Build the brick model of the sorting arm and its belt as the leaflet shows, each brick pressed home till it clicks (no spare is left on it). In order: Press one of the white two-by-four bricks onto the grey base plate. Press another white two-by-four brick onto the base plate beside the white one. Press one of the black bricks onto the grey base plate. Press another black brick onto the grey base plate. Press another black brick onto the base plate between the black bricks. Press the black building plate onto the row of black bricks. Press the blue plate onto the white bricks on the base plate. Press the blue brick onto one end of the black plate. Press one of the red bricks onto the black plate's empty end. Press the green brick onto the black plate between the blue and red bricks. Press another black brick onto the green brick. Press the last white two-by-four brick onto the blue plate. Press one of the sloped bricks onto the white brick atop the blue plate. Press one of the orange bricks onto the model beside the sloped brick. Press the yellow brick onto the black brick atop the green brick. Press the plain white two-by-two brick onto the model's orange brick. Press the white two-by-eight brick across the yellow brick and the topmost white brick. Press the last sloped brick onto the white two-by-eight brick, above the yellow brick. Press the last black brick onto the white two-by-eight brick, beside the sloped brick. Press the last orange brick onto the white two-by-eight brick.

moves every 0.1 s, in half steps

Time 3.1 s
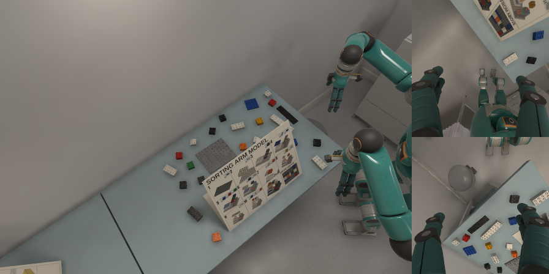C560 R621741431500600500489500401126t500425646i512574647m488574647e661717485 L602730335500600500511500599126t500575645i512426647m488426647e625706272

hold
R500494500 L500494500
R500482500e502484499 L502482499e503482501
R502466499501500502500e506466498 L502466499501500502500e506466500
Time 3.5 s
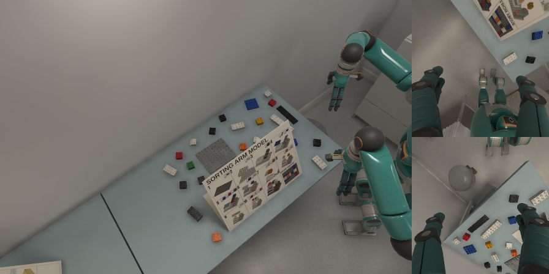C560 R621738431500600500489500401126t500425646i512574647m488574647e661716484 L602727334500600500511500599126t500575645i512426647m488426647e626704272

R502454499e506456498 L503452501e507456502
R502446499e504454494 L502446499e506452506
R500448500e505454496 L500448500e508452504
R500452500500500500500e508454497 L500454500e510454503
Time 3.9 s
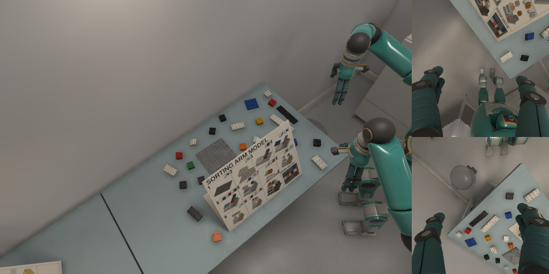C560 R622727431499600500489500401126t500425646i512574647m488574647e662705483 L603716334499600500511500599126t500575645i512426647m488426647e627694273

R500460500e508460497 L502460499501500502500e509460501
R502464499501500502500e508464497 L502464499e507466502
R502462499e510460499 L500462500e508462504
R500460500e512454498 L500460500e508458506
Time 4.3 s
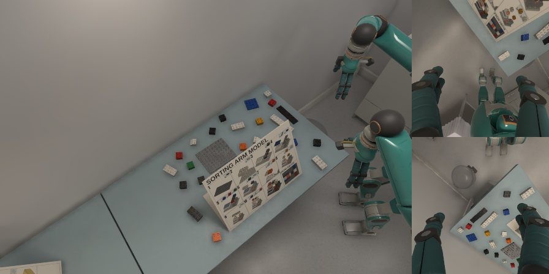C560 R622718431498600500489500401126t500425646i512574647m488574647e663696483 L603707334498600501511500599126t500575645i512426647m488426647e629685274

R500464500e513456495 L500462500e512460504
R500464500e513454495 L500464500e513460506
R498466501e515456495 L498466501e513462506
R498482501499500498500e515466495 L496484501499500498500e513472506
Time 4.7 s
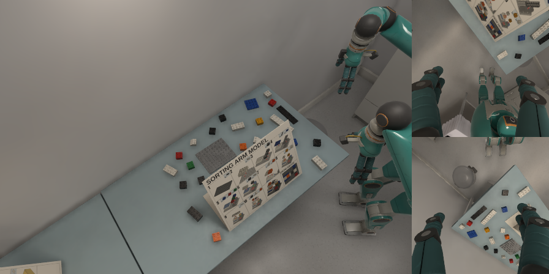C560 R622711431498600500489500401126t500425646i512574647m488574647e666686482 L603700334498600501511500599126t500575645i512426647m488426647e632677275

R496500501499500496500 L496500501499500496500
R496506499 L496506499
L497510499
hold
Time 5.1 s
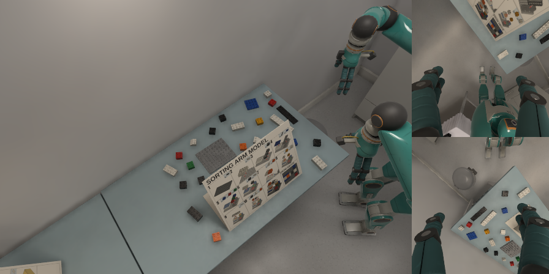C560 R621712431500600500489500401126t500425646i512574647m488574647e667685481 L602701335501600500511500599126t500575645i512426647m488426647e633676275

hold
hold
B500501499
B501503498
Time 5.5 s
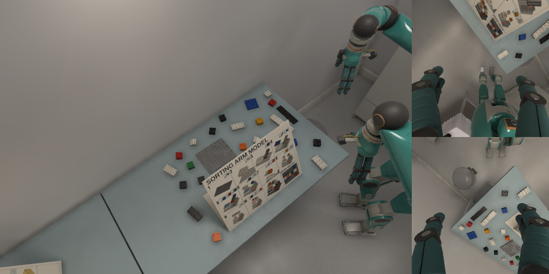C560 R621712431500600500489500401126t500425646i512574647m488574647e667685481 L602700335500600500511500599126t500575645i512426647m488426647e633675275

B502505496
B504507494
B505510492
B505512491
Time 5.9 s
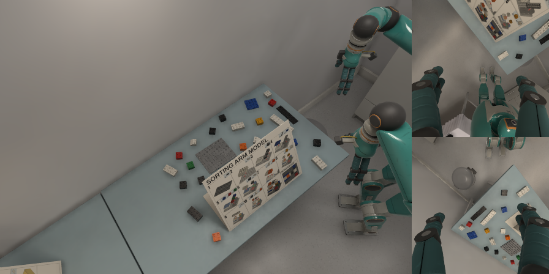C560 R621711430500600500487500401126t500425646i512574647m488574647e667685479 L600700334500600500513500599126t500575645i512426647m488426647e630675274

B506515489
B507517487
B508518486
B509520484
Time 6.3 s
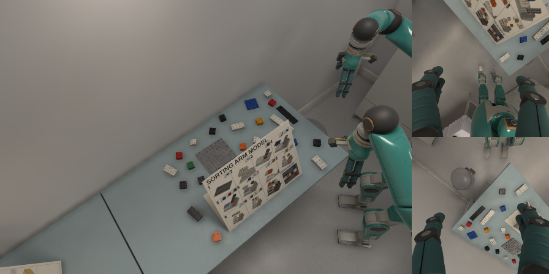C560 R620711426500600500483500401126t500425646i512574647m488574647e668685475 L595700332500600500517500599126t500575645i512426647m488426647e623675271

B510522483
B511525481
L499500498 B512527480
B513528478
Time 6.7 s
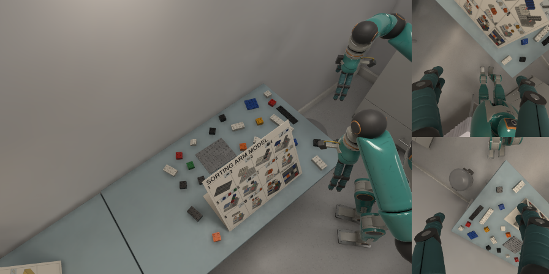C560 R618711422500600500477500403126t500425646i512574647m488574647e669685468 L587700329500600500523500597126t500575645i512426647m488426647e612675267

B513529477
B514531476
B515532475
B515534474
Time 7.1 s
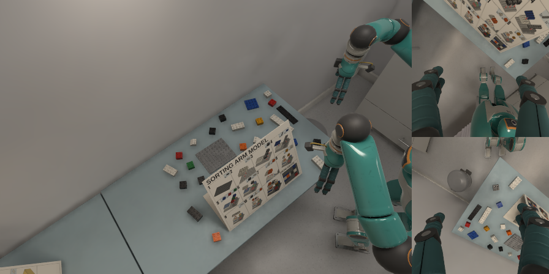C560 R615711417499600500470500405126t500425646i512574647m488574647e669685459 L577700327500600500530500595126t500575645i512426647m488426647e598675263

B516535473
B516536472
B517536471
B517537470
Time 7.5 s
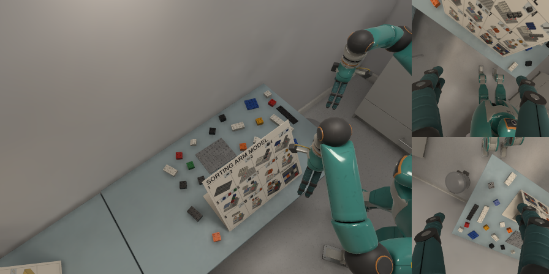C560 R611711412499600500462500408126t500425646i512574647m488574647e669685449 L566700325500600500538500593126t500575645i512426647m488426647e581675260

B518539470
B518539470
B518539469
B518540469
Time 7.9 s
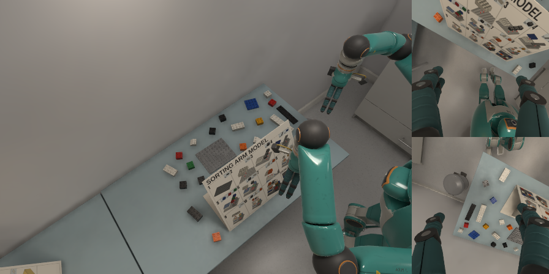C560 R606711407499600500453500411126t500425646i512574647m488574647e668685438 L553700324500600500546500589126t500575645i512426647m488426647e562675258

B518540469
B518540469
B518539469
B519540469
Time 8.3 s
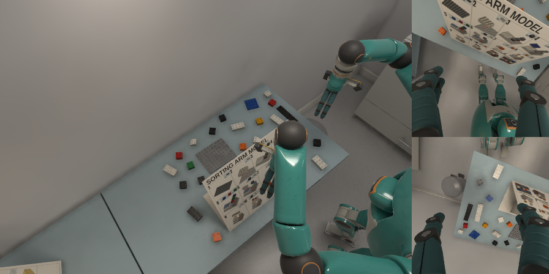C560 R601711401499600500445500416126t500425646i512574647m488574647e665685427 L541700324500600500555500584126t500575645i512426647m488426647e544675258

B519540469
B518539470
B517538470
B517537470
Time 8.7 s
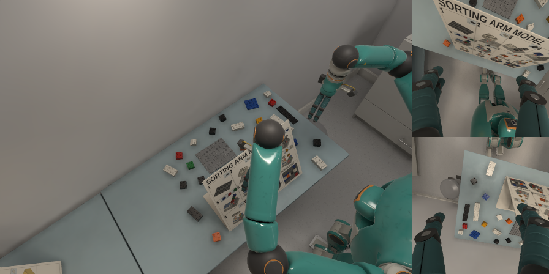C560 R596711397500600500438500422126t500425646i512574647m488574647e662685417 L528700326500600500562500578126t500575645i512426647m488426647e525675259

R502500501 B516536471
B516535473
B516534474
B515533474
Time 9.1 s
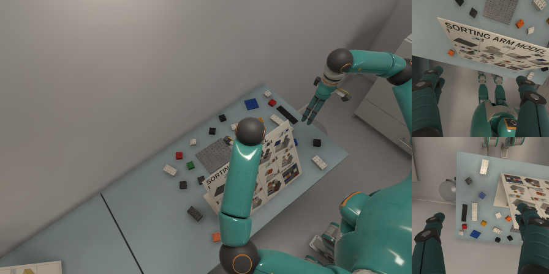C560 R591711394499600500432500426126t500425646i512574647m488574647e658685407 L519700328500600500568500574126t500575645i512426647m488426647e508675262

B514532475
B513530477
B513528478
B512526479
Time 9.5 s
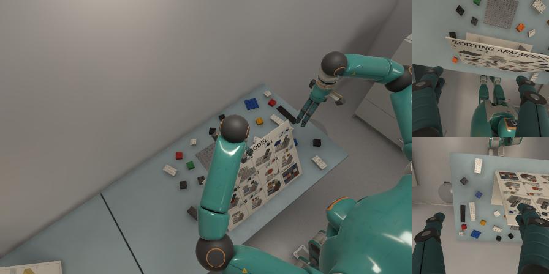C560 R586711391500600500427500432126t500425646i512574647m488574647e654685400 L508700331500600500573500568126t500575645i512426647m488426647e494675265

B511525480
B510524482
B510522484
B509519485
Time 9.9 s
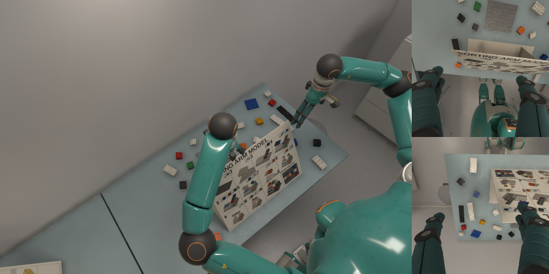C560 R582711389500600500423500436126t500425646i512574647m488574647e651685394 L501700333500600500577500564126t500575645i512426647m488426647e484675269

B508517486
B506515488
B505513490
B505511492
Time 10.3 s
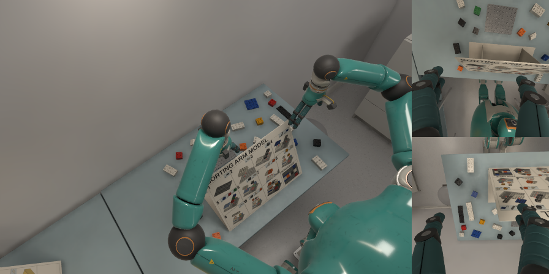C560 R580711388500600500421500439126t500425646i512574647m488574647e648685390 L497700335500600500579500561126t500575645i512426647m488426647e477675272

B504509494
B503506495
B501504497
hold
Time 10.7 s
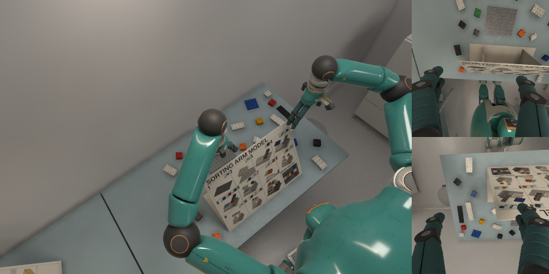C560 R579711388500600500420500440126t500425646i512574647m488574647e647685389 L496700336500600500580500560126t500575645i512426647m488426647e474675273

hold
hold
hold
hold
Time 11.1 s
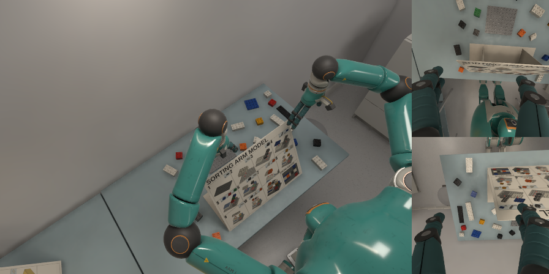C560 R579711388500600500420500440126t500425646i512574647m488574647e647685389 L496700335500600500580500560126t500575645i512426647m488426647e474675272

hold
E502502
E514517
E534541
E550561
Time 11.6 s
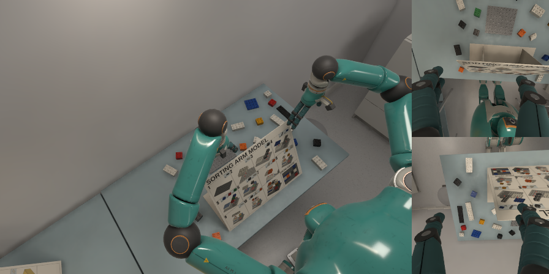C560 R579711388500600500420500440126t500425646i512574647m488574647e647685389 L496700335500600500580500560126t500575645i512426647m488426647e474675272

E551562
E535543
hold
hold
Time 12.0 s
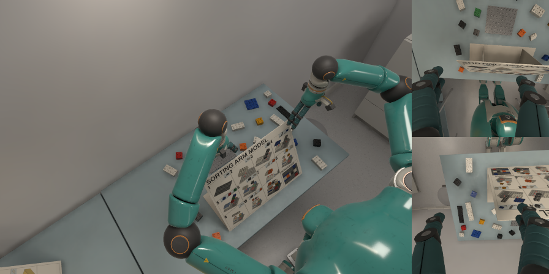C560 R579711388500600500420500440126t500425646i512574647m488574647e647685389 L496700335500600500580500560126t500575645i512426647m488426647e474675272

hold
hold
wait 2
R508508496t500505500i500495500m500495500e515492496
R519518492t500512500i500488500m500488500e530486493
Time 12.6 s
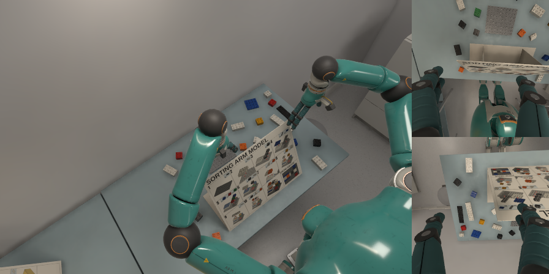C560 R580712387500600500420500440126t500426646i512573647m488573647e648684389 L496700335500600500580500560126t500575645i512426647m488426647e474675272

R529528485500502500500e546486489
R537538481t500510499i500490499m500490499
R544544475500504500500t500507500i500489500m500489500
R549550472t500506500i500489500m500489500
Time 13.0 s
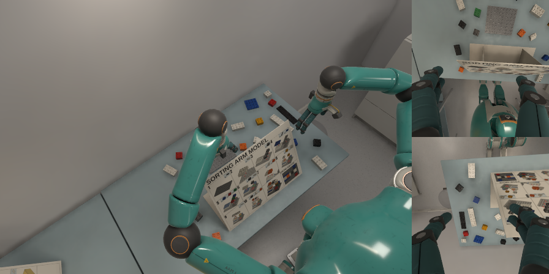C560 R586718384500600501420500441104t500439646i512560647m488560647e659683386 L496700335500600500580500560126t500575645i512426647m488426647e474675272

R553554470498504499500t500505500i500488500m500488500
R552558471t500506500i500489500m500489500
R541566476500502500500t500507500i500488500m500488500
R529572482500502500500t500508500i500488500m500488500
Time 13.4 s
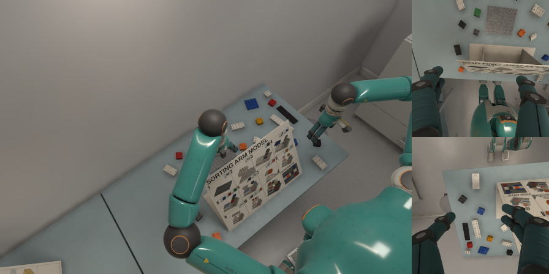C560 R598733377500600501418500443081t500447646i512544647m488544647e671685382 L496700335500600500580500560126t500575645i512426647m488426647e474675272

R524580485t500509500i500489500m500489500
R520582487499502502500t500509500i500495500m500495500
R517580488499502502500t500509500i500496500m500496500
R518580486500502500500t500509500
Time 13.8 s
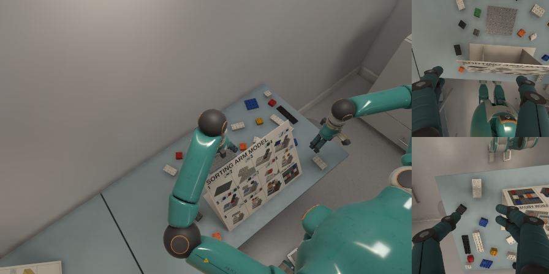C560 R602748374500600500417500444063t500456646i512536647m488536647e677689380 L496700335500600500580500560126t500575645i512426647m488426647e474675272

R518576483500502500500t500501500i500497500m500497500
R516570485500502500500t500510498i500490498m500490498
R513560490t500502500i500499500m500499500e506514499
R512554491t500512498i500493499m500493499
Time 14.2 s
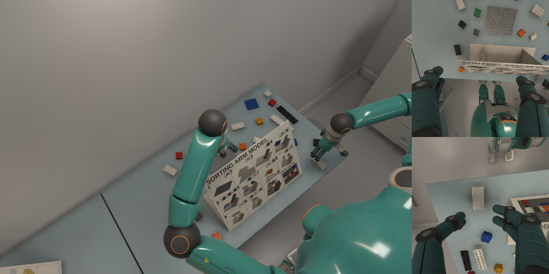C560 R606766371500600500416500445047t500465645i512529646m488529646e679693379 L496700335500600500580500560126t500575645i512426647m488426647e474675273

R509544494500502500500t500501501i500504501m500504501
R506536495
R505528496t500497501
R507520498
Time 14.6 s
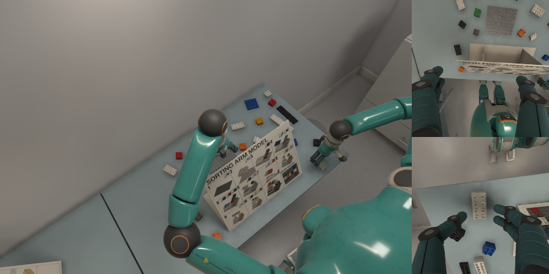C560 R607774370500600500416500446048t500467646i512532647m488532647e679697379 L496700335500600500580500560126t500575645i512426647m488426647e474676273

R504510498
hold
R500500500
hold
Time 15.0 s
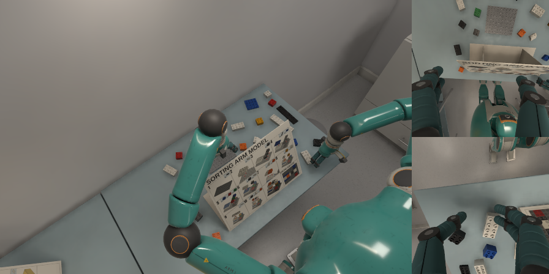C560 R608775370500600500416500446049t500466646i512533647m488533647e679697379 L496700335500600500580500560126t500575645i512426647m488426647e474676273

hold
hold
R498500503500494500500t500496500i500504500m500504500
R495500504500486500500t500488500i500512500m500512500
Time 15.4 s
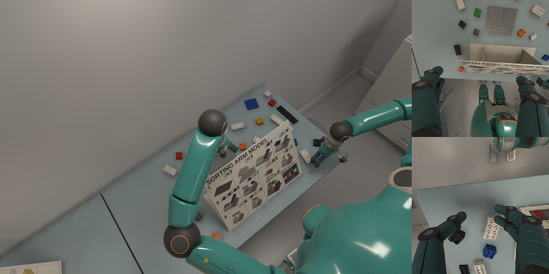C560 R608775370500600500417500444050t500466646i512533647m488533647e679697379 L496700335500600500580500560126t500575645i512426647m488426647e474676273

R492500504500480500500t500485500i500515500m500515500
R490500507500474500500
R490502507500470500500
R488502506500466500500
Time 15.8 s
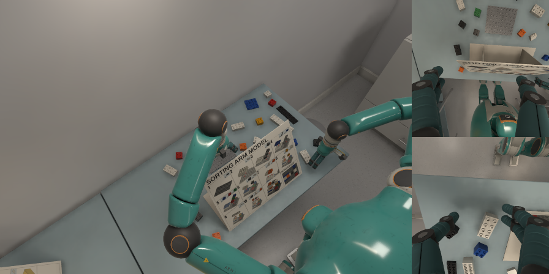C560 R606775371500600500429500430078t500451646i512547647m488547647e678698380 L496700335500600500580500560126t500575645i512426647m488426647e474676273

R487500508500462500500
R488500509500462500500
R488500509500464500500
R487500508502464501500
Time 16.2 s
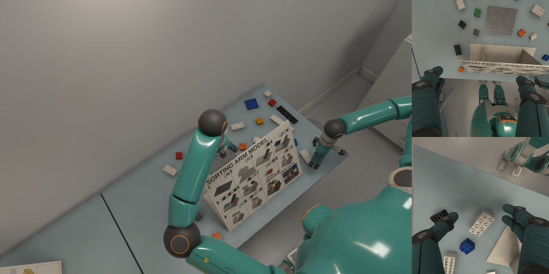C560 R603775373500600500451500413080t500451646i512548647m488548647e675700382 L496700335500600500580500560126t500575645i512426647m488426647e474676273

R487502508502464501500e488498506
R487502508500462500500
R487502508500462500500
R488502509500464500500
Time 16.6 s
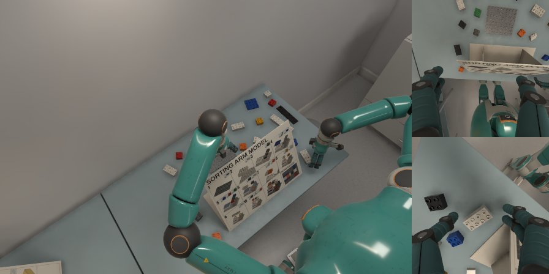C560 R600776374500600500478500403080t500451646i512548647m488548647e673700383 L496700335500600500580500560126t500575645i512426647m488426647e474676273

R488500509500464500500
R488500509500464500500
R487500508500464500500
R488500506500466500500
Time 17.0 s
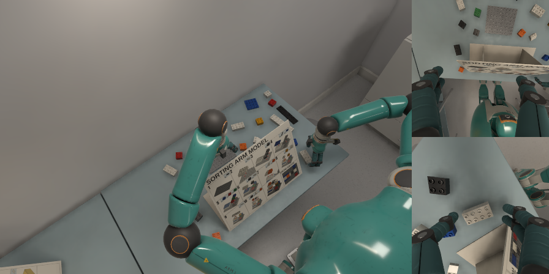C560 R598776376500600500504500400080t500451646i512548647m488548647e670702384 L496700335500600500580500560126t500575645i512426647m488426647e474676273

R488500506500468500500
R491500506500472500500
R494500505500476500500
R496500505500480500500
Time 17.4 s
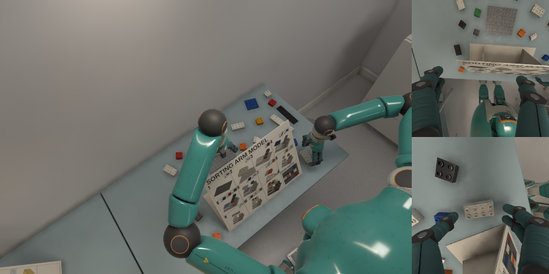C560 R596776378500600500526500403080t500451646i512548647m488548647e668702385 L496700335500600500580500560126t500575645i512426647m488426647e474676273

R496500502500484500500
R496500502500490500500
hold
hold
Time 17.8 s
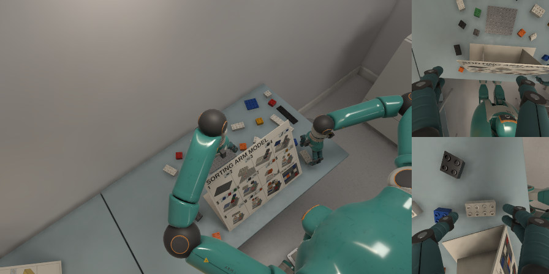C560 R595776378500600500534500406080t500451646i512548647m488548647e668703385 L496700335500600500580500560126t500575645i512426647m488426647e474676273

hold
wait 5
R500510500
R500518500
R500524500
